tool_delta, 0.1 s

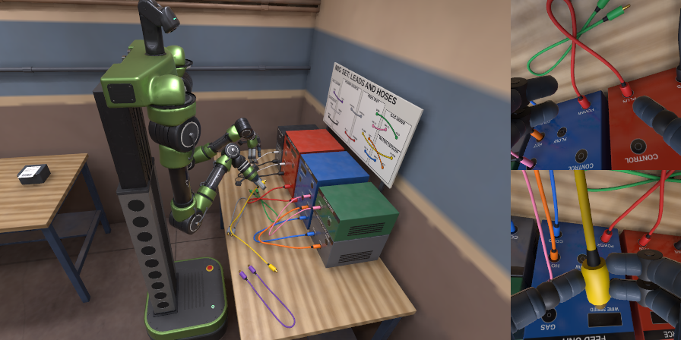R 66 799 1043, 51 81 30, -50 0 87, 15, tips 0 -16 128, 12 16 130, -12 16 130. L 46 802 1282, 26 96 -9, 31 0 95, 60, tips 0 39 137, 12 -38 138, -12 -38 138. Base. Camera 1061, 2 56 83, 100 -4 0

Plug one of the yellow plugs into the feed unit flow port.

R477505530505510506485t500507496i500495498m500495498 L500500500500500500499t500499500i500501500m500501500 B500500500
